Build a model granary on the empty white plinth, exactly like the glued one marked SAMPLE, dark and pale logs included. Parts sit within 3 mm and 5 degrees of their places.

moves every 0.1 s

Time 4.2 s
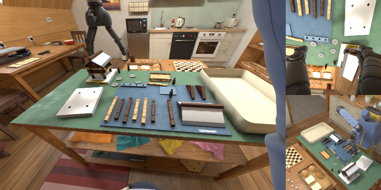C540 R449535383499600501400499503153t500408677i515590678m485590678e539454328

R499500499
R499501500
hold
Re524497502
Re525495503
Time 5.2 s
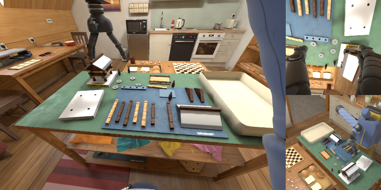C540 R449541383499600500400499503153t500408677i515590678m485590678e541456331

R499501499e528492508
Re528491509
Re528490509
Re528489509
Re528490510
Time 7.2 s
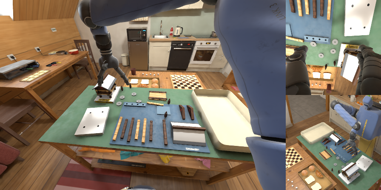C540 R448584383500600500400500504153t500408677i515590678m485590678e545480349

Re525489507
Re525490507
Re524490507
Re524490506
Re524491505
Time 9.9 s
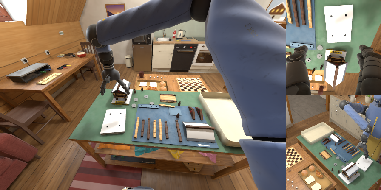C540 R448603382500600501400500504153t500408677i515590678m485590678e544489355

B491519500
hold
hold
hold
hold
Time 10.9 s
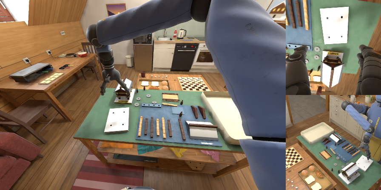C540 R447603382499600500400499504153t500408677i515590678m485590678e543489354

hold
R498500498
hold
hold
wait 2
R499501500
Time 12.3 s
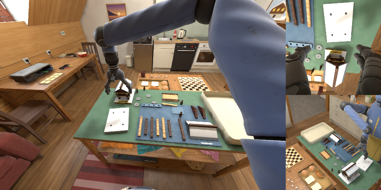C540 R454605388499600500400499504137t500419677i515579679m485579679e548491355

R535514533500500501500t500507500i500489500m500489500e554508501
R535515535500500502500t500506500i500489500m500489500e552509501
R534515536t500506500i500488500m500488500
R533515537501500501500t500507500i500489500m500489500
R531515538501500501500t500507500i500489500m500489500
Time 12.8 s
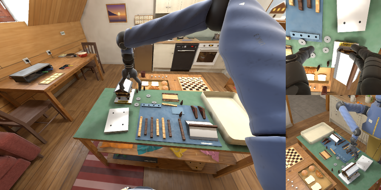C540 R471612405496600500400496503112t500429677i515563678m485563678e562497357

R531515540501500501500t500508500i500488500m500488500e537512500
R529515541501500501500t500509500i500488500m500488500e531512500
R527515543501500501500t500509499i500488495m500488495e527515502
R523515543t500509500i500488489m500488489e522516503
R521515545501500501500t500509500i500487483m500487483e516518505
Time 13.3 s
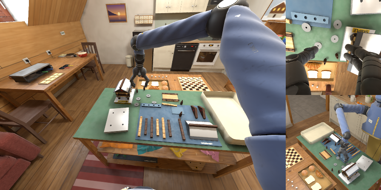C540 R488621430494600499400494503077t500443677i515542673m485542673e565504360

R518516546501500501500t500510499i500489487m500489487e510518505
R516517547501500501500t500511493i500490493m500490493
R514521544501500501500t500512487i500491498m500491498
R513525541t500512484i500494499m500494499
R510529533502500501500t500511488i500496499m500496499
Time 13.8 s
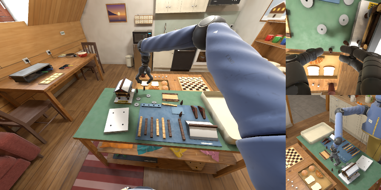C540 R497630452491600499400491503046t500460667i515527660m485527660e557516364

R507531525t500509494i500498500m500498500
R504528514t500507499
R501524506501500500500t500506500
R499513501t500498500i500498499m500498499
Rt500502500i500499500m500499500
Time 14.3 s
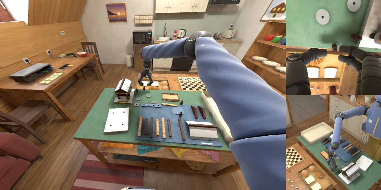C540 R501645462490600500401490503030t500472659i515525660m485525660e553527367

R498500499i500501500m500501500
Ri500501500m500501500
hold
hold
R498500499
R497500499
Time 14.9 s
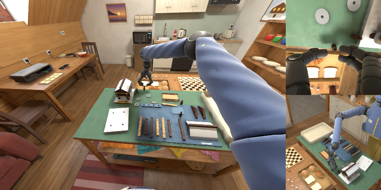C540 R500645462490600500401490503029t500473659i515525660m485525660e554527367

hold
hold
hold
R498509500500499500500
R497518501e509512502
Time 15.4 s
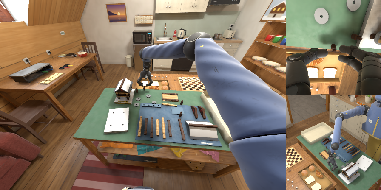C540 R500646462490600500401490502029t500473659i515525660m485525660e553528367

R496524501
R495523501500499500500
R496520499
R498515499
R499508499
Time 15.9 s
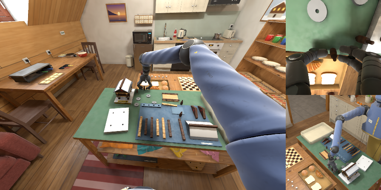C540 R498657462490600499400490501029t500473659i515525660m485525660e550535368

Re517509501
hold
hold
Rt500504500i500496500m500496500
Rt500505500i500495500m500495500
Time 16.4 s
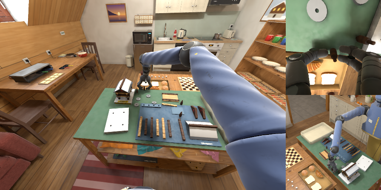C540 R498658463490600500400490501025t500475659i515523660m485523660e551537369

hold
Rt500503500i500495500m500495500
Rt500503500i500495500m500495500
Rt500503500i500495500m500495500
Rt500504500i500495500m500495500
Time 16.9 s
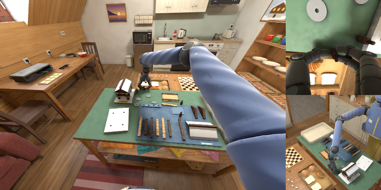C540 R498658463490600500400490501013t500481659i515516660m485516660e551537369

Rt500504500i500495500m500495500
Rt500499500i500495500m500499500
Rt500500499i500500499
Rt500503497i500499498m500498498
Rt500505497m500497498
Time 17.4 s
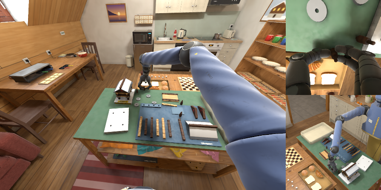C540 R498658463490600500400490501010t500481659i515513659m485514660e551537369

R499499500i500498499
R499492500m500496499
R499483499t500504499
R499478499i500498500
R499478500t500505498i500497499m500496498
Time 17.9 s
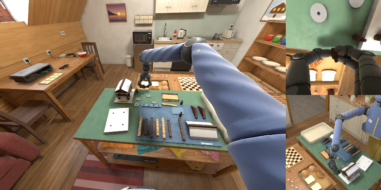C540 R498650463490599500401490501009t500482658i515513660m485514660e552533368

R499487500m500495498
hold
hold
Rm500495497
R499498497
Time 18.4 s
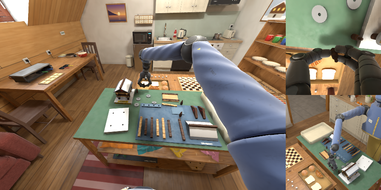C540 R498649463490600500400490501009t500482658i515513659m485514660e551532368

R498493488
R496489477
R494490464t500505498i500496499m500494497e547481492
R492494454500500500500
R491497448t500506498
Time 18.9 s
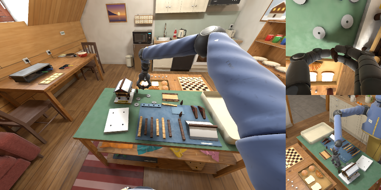C540 R496644446490600501400490501009t500482659i515512660m485514660e564523365

R491500445t500506497i500496498
R491501446499499501500e548496490
R490502445e546496489
R488502445499500501500e541498490
R485502446e537501491
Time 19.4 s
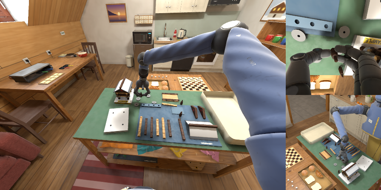C540 R490644416489599502401489501008t500483659i515512660m485514660e579519362

R482503448e530502493
R479504449499499500500e525502494
R474503449t500505498i500497499e519503496
R471503452499500501500t500504498i500498499m500495497e514504497
R469502455i500497499e509502498
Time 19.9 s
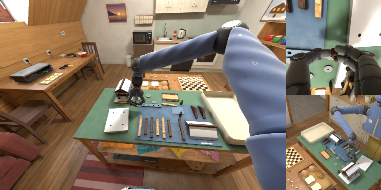C540 R480645392488599502401488500008t500482659i515512660m485514660e579519362

R466502456
R463502459500499500500i500498499
R460503460500499501500
R459503462e492506503
R458503464e489504503
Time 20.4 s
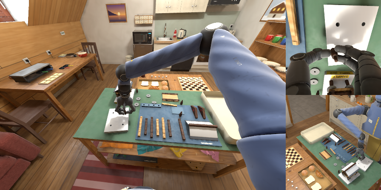C540 R458646368487599502401487500008t500482659i515512660m485514660e564521365

R457503465e484502502
R459504466500500501500
R462504468
R467506473
R474508479
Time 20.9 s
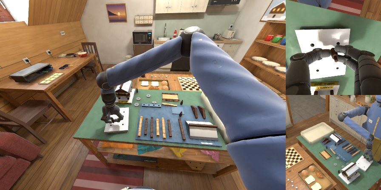C540 R438649352487599502401487500008t500482659i515512660m485514660e543524367

R481508485
R489505492
hold
R499501499
hold
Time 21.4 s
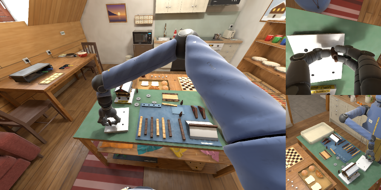C540 R435650349486599502401486500008t500482659i515512660m485514660e538526367

hold
hold
R498503500501499500500
R498505500501498500500e520496500
R498506500e522497501
R499506500e524502502
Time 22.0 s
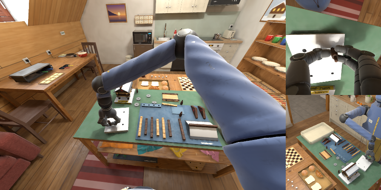C540 R434652349486599502401486498008t500482659i515512660m485514660e537526367

R500507500e524503502
R500507500
R499508499i500497499m500494497
R499510499t500505498m500493497
Ri500496499
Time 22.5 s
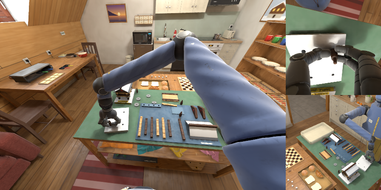C540 R434654349486599502401486498009t500482658i515513659m485514660e537527367

hold
R499506499
hold
R499502499501499499500
R499500499503499497500
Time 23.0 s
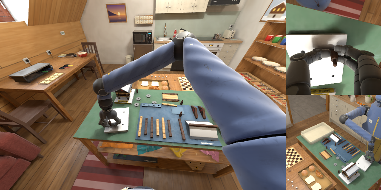C540 R434655349487599503401487497007t500483658i515511659m485513659e536528367

R499498499505499496500
hold
R499499499501500498500
hold
R499501500
